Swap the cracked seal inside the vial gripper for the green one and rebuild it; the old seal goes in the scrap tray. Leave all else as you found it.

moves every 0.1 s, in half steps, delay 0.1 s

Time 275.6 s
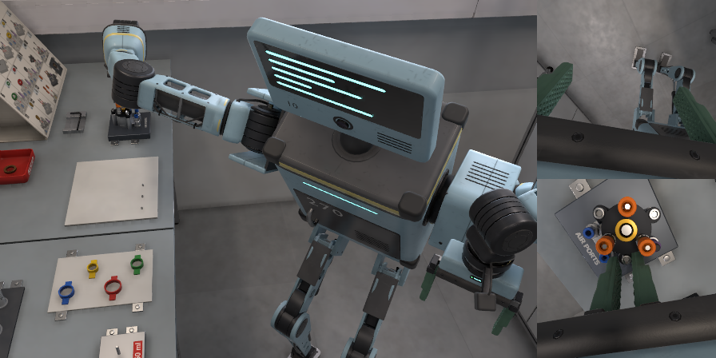C541 R402717585492598481400493503014e425660520 L586676372500600499416500554110e660621391

R504500501495568488500
R506500499491608480500
R507500498491616477500
R505500497491616477500
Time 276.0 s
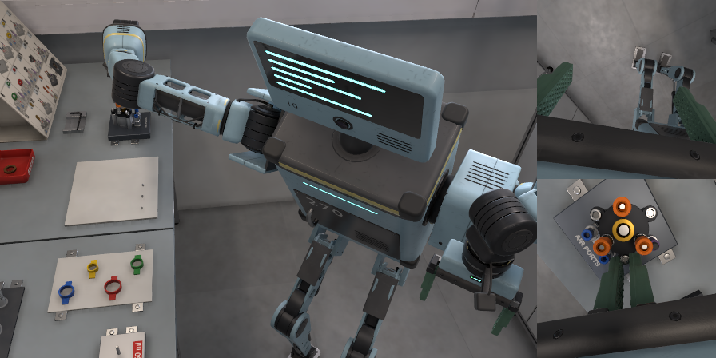C541 R402717585492598481404498529009e425660520 L586676372500600499416500554110e660621391

R505500497491600480514
R501500498497520495505
R499500502504432511500
R496500502509390520500
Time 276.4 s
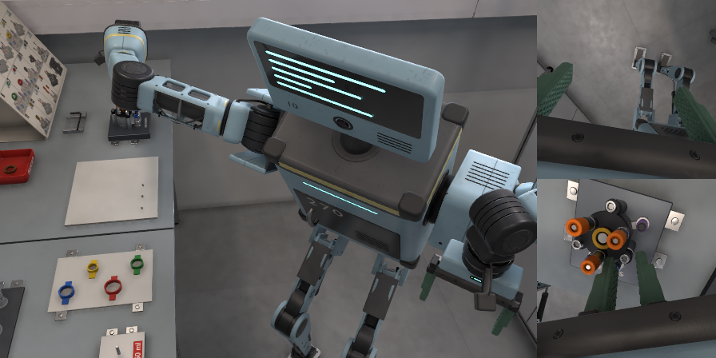C541 R403717585492598481436510577016e425661519 L586676372500600499416500554110e660621391

R496500502509384523500
R494500501509384523500
R496500502508400519487
R499500502502480504500
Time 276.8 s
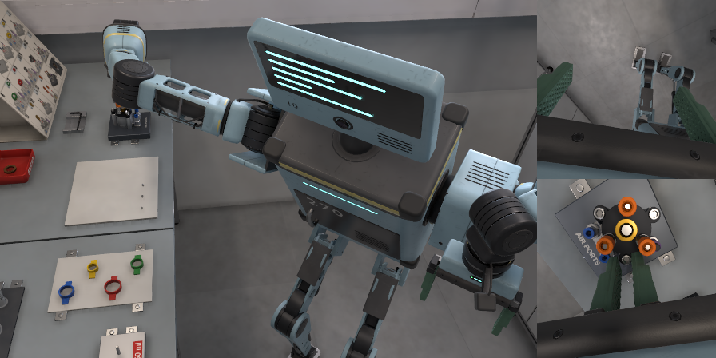C541 R402717585492598481400492503014e425660520 L586676372500600499416500554110e660621391

R504500501496568486500
R506500499492610478500
R507502498491616477500
R505500497491616477500
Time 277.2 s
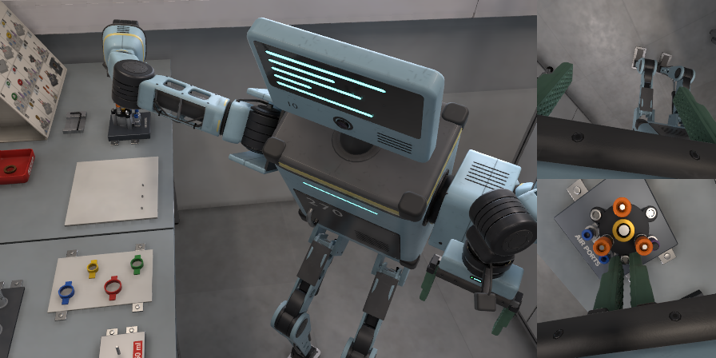C541 R402717585492598481405498530009e425660520 L586676372500600499416500554110e660621391

R505500497491600480514
R501500498498520496505
R499502502505432512500
R496500502508392519500
